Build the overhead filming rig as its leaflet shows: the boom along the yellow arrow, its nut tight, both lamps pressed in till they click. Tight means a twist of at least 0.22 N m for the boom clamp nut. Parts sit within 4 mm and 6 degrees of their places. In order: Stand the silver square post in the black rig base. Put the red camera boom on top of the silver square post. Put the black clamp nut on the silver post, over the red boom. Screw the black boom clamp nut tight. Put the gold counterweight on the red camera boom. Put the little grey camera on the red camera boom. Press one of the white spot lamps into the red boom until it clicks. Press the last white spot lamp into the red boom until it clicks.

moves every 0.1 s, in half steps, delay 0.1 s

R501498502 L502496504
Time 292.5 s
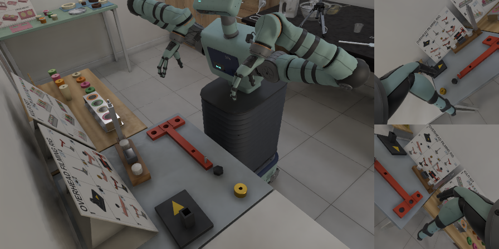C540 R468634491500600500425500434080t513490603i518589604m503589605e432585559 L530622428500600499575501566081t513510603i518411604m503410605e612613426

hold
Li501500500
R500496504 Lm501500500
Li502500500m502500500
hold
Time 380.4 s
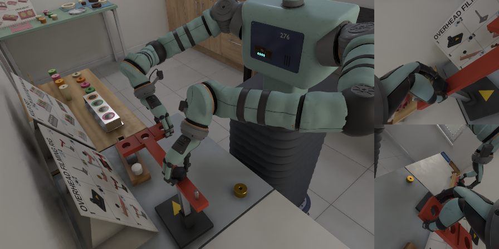C540 R465636402500600500555500417051t513507605i520571605m505571605e455612490 L480630351500600499573501568029t512482604i520440606m505441605e568582342

L502498506502568499500
L502498506502584499500
L502498506500590500500
L504498505500592500500
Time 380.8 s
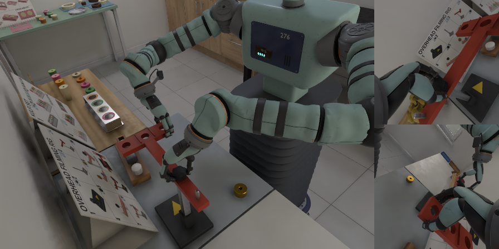C540 R466636402500600500555500417051t513507605i520570605m505570605e455612490 L480630352500600500599500515028t512482604i520440606m505442605e575587339

L504498505500592500500
L502498506501590502500
L504498505501578502500
L506498504500564500500
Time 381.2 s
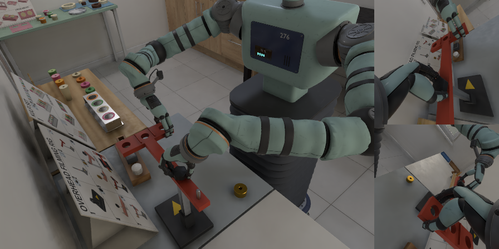C540 R465636402500600500555500417051t512507605i520570605m505570605e455612490 L480630352499600501588501452028t515482604i520440606m505442605e572593341

Rt502521498m500490498 L507498506497548499500
L507498506497536499500t499470489m500513495
L509498505500530500500
L509498505498526501500
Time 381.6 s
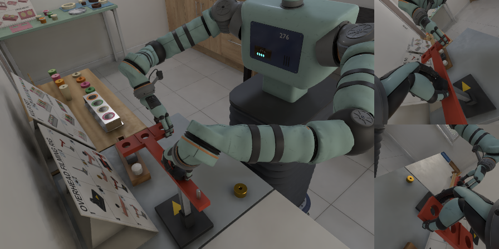C540 R465636402500600500555500417051t513507605i521570605m506570605e455612490 L480630352499600501570502429028t516481604i520440606m504442605e567594344

L507498506497518499500
Lt497470489
hold
hold
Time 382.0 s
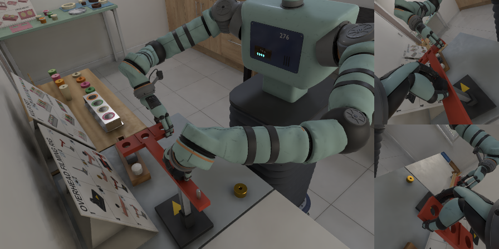C540 R465636402500600500555500417051t513507605i521570605m506570605e455612490 L480630352499600501565502424028t516481604i520440606m504442605e565594345

L508498503497506499500t496470489
L508498503497510499500
L508498503499512498500
L508498503499512498500
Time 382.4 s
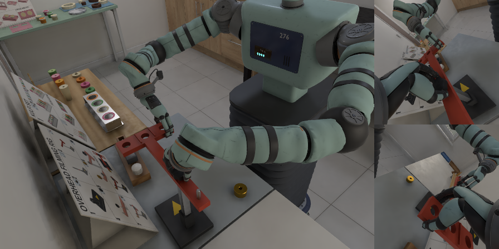C540 R465636402500600500555500417051t513507605i521570605m506571605e455612490 L480630352499600501562501421028t516481604i520440606m503442605e564594345

Lt495470489
hold
hold
Rt501511499i499495500m500494499 L508496503497488499500t497485496i499509498m501507498
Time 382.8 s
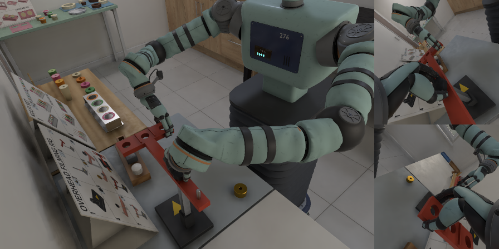C540 R465636402500600500555500417051t513507605i521570605m506571605e455612490 L480630352499600501559502419028t515481604i520440606m503442605e563594346

R503494501t499500500i500499500m500499500 L508496503497474499500t501500500i500501500m500501500
Rt500499500i500501500m500501500 L507496501497482499500t501501500i500499500m500499500
R503492503t500498500i500502500m500502500 L507494501t502501500i500498500m500499500
R501484502t500498500i500502500m500502500 L505482502t501502500i500498500m500499500
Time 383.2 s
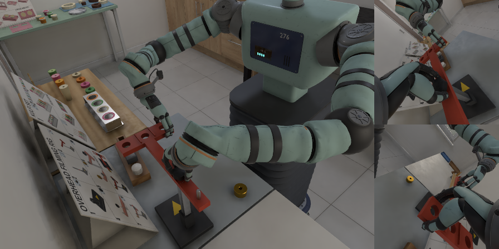C540 R465635402500600500555500417055t513505605i521572605m506572605e455612490 L480630352499600501569501427032t515483604i520438606m503439605e566594344

R501472502t500498500i500503500m500503500 L508468503500498500500t501502500i500498500m500498500
R503458501t500493500i500508500m500508500 L517470510500492500500t499508499i500493499m501492499e518480490
R504452500t500499500i500502500m500502500 L533484521499486498500t499503500i500498499m501495499
R503464501 L554500536499476498500t498506500i500494499m502492499
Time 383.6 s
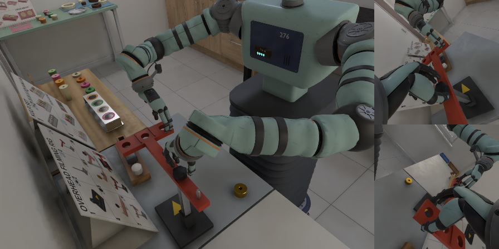C540 R465629402500600500555500417064t513501605i521578605m506578605e454608489 L483625354499600500572501430041t515487604i520434606m503434605e569591342

R503482501 L568518547500466500500t499509500i500491500m502490500
L575530553500462500500t499510500i500489500m501490500
L575540553500460500500m501494500
L573548550502458499500m500498500
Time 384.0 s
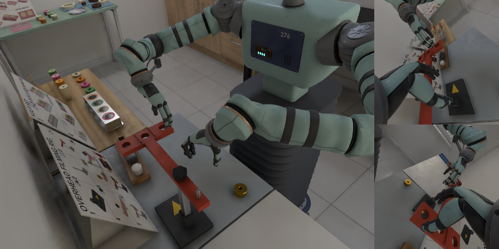C540 R465626402500600500555500417060t513503605i521576605m506576605e453605489 L497630364499600499587500451060t513496604i520424605m505423605e585591336

L573554545502454499500
L567566535502450499500
L561576526502448499500
L552582521500446500500
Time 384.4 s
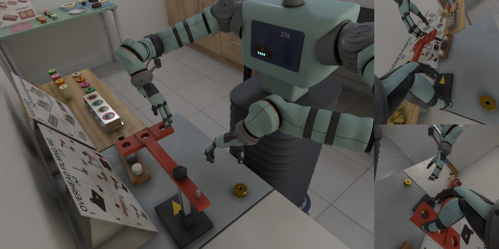C540 R465626402500600500555500417060t513503605i521576605m506576605e453605489 L512644372499600500599500486064t513499604i520422605m505423605e599593335

L546584522500444500500
L538586523500444500500
L533586521500448500500
L524576516498460501500
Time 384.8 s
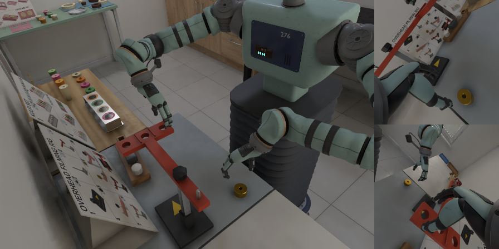C540 R465626402500600500555500417060t513503605i521576605m506576605e453605489 L523666378499600501595500532064t513499604i520422605m505423605e604614340

L517564510497472499500
L509548505
L502534504
L501516502
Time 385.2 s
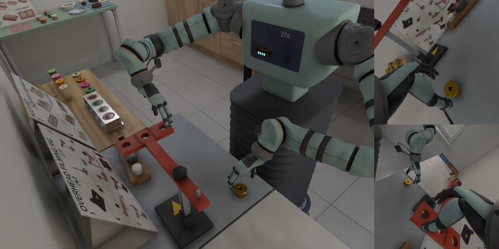C540 R465626402500600500555500417060t513503605i521576605m506576605e453605489 L525678379500600500590500543064t513499604i520422605m505423605e605623344

hold
L501498502500498500500
hold
hold
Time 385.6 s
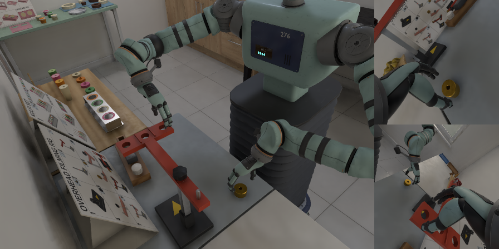C540 R465626402500600500555500417060t513503605i521576605m506576605e453605489 L525678379500600500590500544064t513499604i520422605m505423605e605624345

hold
hold
L500498500
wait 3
L501508502
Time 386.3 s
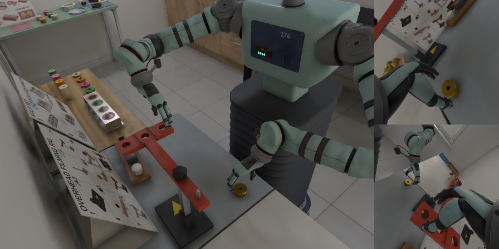C540 R465626402500600500555500417060t513503605i521576605m506576605e453605489 L524678379500600500590500544064t513499604i520422605m505423605e605624345

L499520503
L499530503
L502536504
L502532504
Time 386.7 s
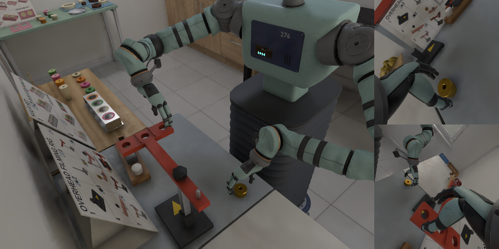C540 R465626402500600500555500417060t513503605i521576605m506576605e453605489 L524685379500600500590500544064t513499604i520422605m505423605e605628347

L501522502t500495500i500504500m500503500
L503510501t500490500i500509500m500509500
L501502502t500486500i500513500m500512500
Lt500487500i500513500m500512500
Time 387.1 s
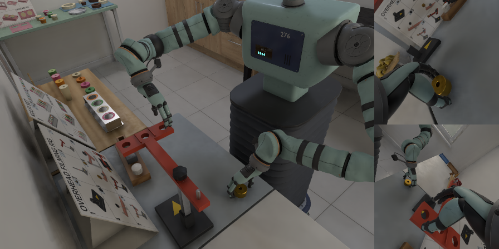C540 R465626402500600500555500417060t513503605i521576605m506576605e453605489 L524689379500600500590500544052t513493604i520428605m505428605e605629348

Lt500489500i500511500m500511500
Lt500498500i500501500m501500500
L503498501t500492499i499502499m500501499
Lt501485497i499505499m500503498
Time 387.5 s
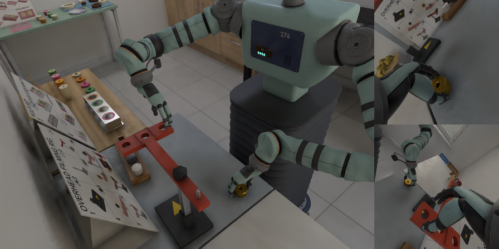C540 R465626402500600500555500417060t513503605i521576605m506576605e453605489 L524689379500600500590500544039t513486605i520435605m505435605e605629348

Lm500505498
Lt501484497i499510499m500508499
L500496500t501487498i499509499m500507499
L501486502t501490498i499508499m500506499
L501476502t501489498m500505499
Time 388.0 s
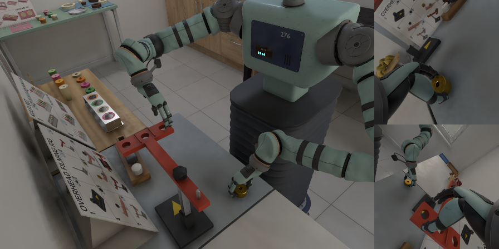C540 R465626402500600500555500417060t513503605i521576605m506576605e453605489 L524688379500600500590500544037t513485604i520435605m505436605e605629348

L501468502t501487498
L501462502t501485497i499508499m500506499
L501466502t501483497i499509499m500507499
L501474502m500507498e493484490
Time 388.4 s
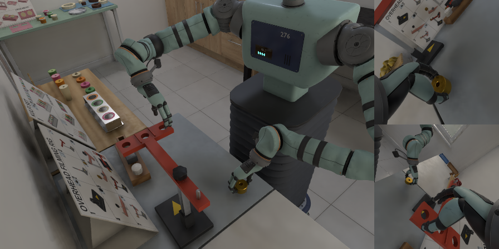C540 R465626402500600500555500417060t513503605i521576605m506576605e453605489 L524682379500600500590500544037t513485604i520435605m505436605e605627346

L500484500
hold
hold
hold
L498480494500502500500
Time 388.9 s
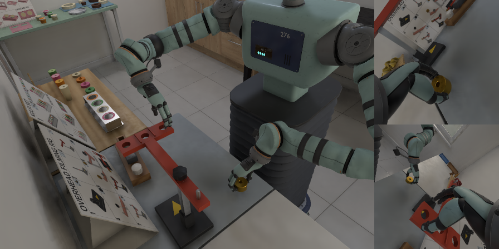C540 R465626402500600500555500417060t513503605i521576605m506576605e453605489 L524680379500600500590500544036t513485605i520435606m505436605e604625345

L491460484500504500500
L486436471500506500500
L483418459500506500500
L479406455500506500500
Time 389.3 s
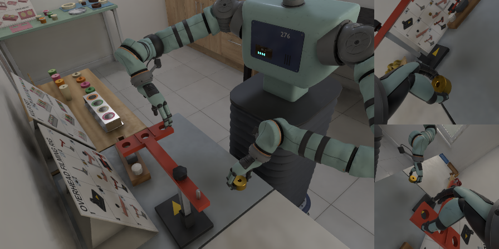C540 R465626402500600500555500417060t513503605i521576605m506576605e453605489 L522673375500600500591500542036t513485605i520435606m505436605e604620342

L476402454500508500500
L474400454498508501500
L472398455
L472398455499502498500
